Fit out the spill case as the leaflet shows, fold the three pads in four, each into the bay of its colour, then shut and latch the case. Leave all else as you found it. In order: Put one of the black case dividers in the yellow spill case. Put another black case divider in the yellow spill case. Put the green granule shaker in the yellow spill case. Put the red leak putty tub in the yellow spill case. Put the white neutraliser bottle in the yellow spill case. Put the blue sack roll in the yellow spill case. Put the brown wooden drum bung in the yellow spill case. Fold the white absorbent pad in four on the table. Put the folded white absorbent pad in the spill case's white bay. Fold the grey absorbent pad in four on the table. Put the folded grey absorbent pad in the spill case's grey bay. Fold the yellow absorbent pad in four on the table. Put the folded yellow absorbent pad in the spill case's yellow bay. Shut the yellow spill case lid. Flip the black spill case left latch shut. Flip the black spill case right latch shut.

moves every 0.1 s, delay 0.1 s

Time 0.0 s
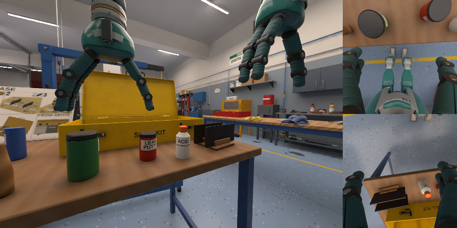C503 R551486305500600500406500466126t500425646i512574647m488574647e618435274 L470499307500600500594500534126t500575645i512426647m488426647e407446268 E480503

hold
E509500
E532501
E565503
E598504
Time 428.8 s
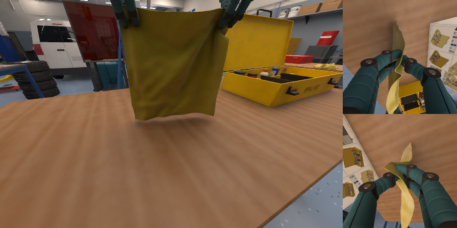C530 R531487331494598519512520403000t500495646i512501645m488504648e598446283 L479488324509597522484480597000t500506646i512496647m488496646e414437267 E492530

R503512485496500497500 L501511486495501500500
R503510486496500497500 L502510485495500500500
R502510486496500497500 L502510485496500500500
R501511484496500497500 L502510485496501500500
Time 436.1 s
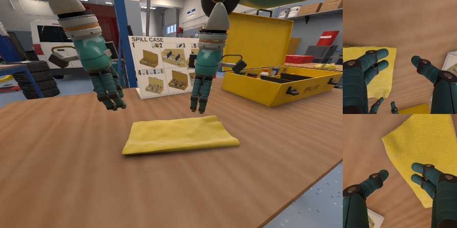C530 R521537328498600510461508408040t500471645i512528646m488528647e590470290 L462531323511597523475480595040t500529646i512472647m488472647e400456265 E492530

R488496488498517501500 L477483484502495496500
R488495489497517501500e492496503 L477483484502495496500e475487474
R489495490497517501500 L478482483503495495500
R489496489498517501500 L479482482503495495500
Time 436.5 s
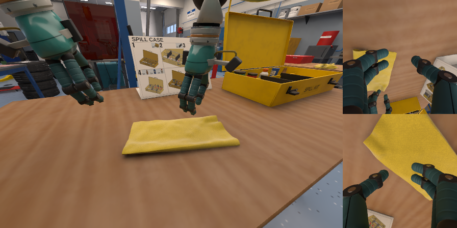C530 R516536323499600507442505419040t500471645i512528646m488528647e586470291 L453524317515595528467478592040t500529646i512472647m488472647e388452254 E492530

R488496488498516501500 L480482483503495496500
R488496488498515501500 L480484485502495496500
R489497489498514501500 L482485488502496496500
R492498491498511501500 L485488490502497497500
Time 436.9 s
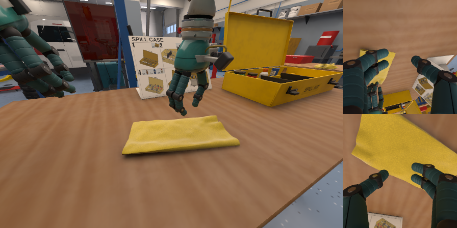C530 R511534318499600504421501438040t500471645i512528646m488528647e583469293 L443516309519592535457476587040t500529646i512472647m488472647e378448241 E492530

R495498494499507501500 L490491493501498498500
R497499497499504500500 L495496496
R499500500 L499499499500499500500
hold
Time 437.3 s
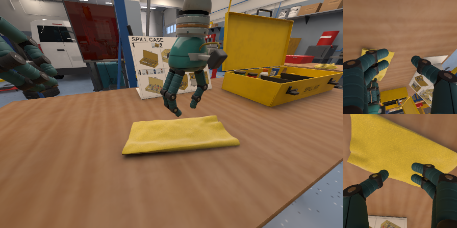C530 R508533315498600502416500446040t500471645i512528646m488528647e581469293 L439512306521591537455476586040t500529646i512472647m488472647e374447233 E492530

hold
R499504500500504500500t500496500i500504500m500504500
R498509500500508500500t500491500i500509500m500509500
R496513499499512500500i500508500
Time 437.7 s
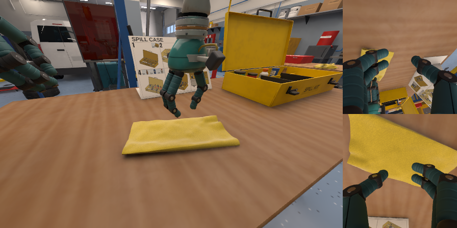C530 R508534316499600502413500450044t500469646i512530646m488530647e581470293 L439512307520591537454475585040t500529646i512472647m488472647e374447233 E492530

R495514498499515500500
R495515498499517500500
R496516498499517500500
R497516499499516499500e494506501
